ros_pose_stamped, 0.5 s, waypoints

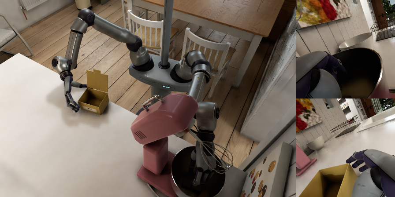R 576 -236 47, -6 90 -44, 100 6 0, 106, tips 16 -24 129, 30 126 131, 6 127 131, -19 127 127. L 795 395 119, 39 -7 -92, -83 -45 -32, 22, tips 16 -20 136, 25 -81 138, 5 -36 98, -11 -31 88. Camera 1096 345 902, -58 -25 -78, -39 92 0
right_pose: {position: {x: 0.5763, y: -0.2361, z: 0.0467}, orientation: {x: -0.583, y: -0.618, z: -0.361, w: 0.386}}
right_gripper: {position: 0.1056}
right_thumb: {thumb_x: 0.0160, thumb_y: -0.0240, thumb_z: 0.1288}
right_index: {index_x: 0.0296, index_y: 0.1261, index_z: 0.1307}
right_middle: {middle_x: 0.0055, middle_y: 0.1274, middle_z: 0.1309}
right_ring: {ring_x: -0.0188, ring_y: 0.1274, ring_z: 0.1270}
left_pose: {position: {x: 0.7945, y: 0.3950, z: 0.1186}, orientation: {x: -0.830, y: 0.520, z: -0.188, w: 0.076}}
left_gripper: {position: 0.0222}
left_thumb: {thumb_x: 0.0160, thumb_y: -0.0203, thumb_z: 0.1365}
left_index: {index_x: 0.0252, index_y: -0.0814, index_z: 0.1382}
left_middle: {middle_x: 0.0055, middle_y: -0.0365, middle_z: 0.0984}
left_ring: {ring_x: -0.0109, ring_y: -0.0306, ring_z: 0.0882}

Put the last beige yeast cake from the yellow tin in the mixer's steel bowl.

right_pose: {position: {x: 0.5790, y: -0.2954, z: 0.0690}, orientation: {x: -0.586, y: -0.615, z: -0.363, w: 0.384}}
right_thumb: {thumb_x: 0.0161, thumb_y: -0.0240, thumb_z: 0.1288}
right_index: {index_x: 0.0298, index_y: 0.1267, index_z: 0.1301}
right_ring: {ring_x: -0.0189, ring_y: 0.1272, ring_z: 0.1268}
left_pose: {position: {x: 0.7623, y: 0.4255, z: 0.1864}, orientation: {x: -0.867, y: 0.386, z: -0.314, w: -0.009}}
left_gripper: {position: 0.0223}
left_thumb: {thumb_x: 0.0161, thumb_y: -0.0202, thumb_z: 0.1365}
left_index: {index_x: 0.0250, index_y: -0.0812, index_z: 0.1382}
left_ring: {ring_x: -0.0109, ring_y: -0.0306, ring_z: 0.0875}
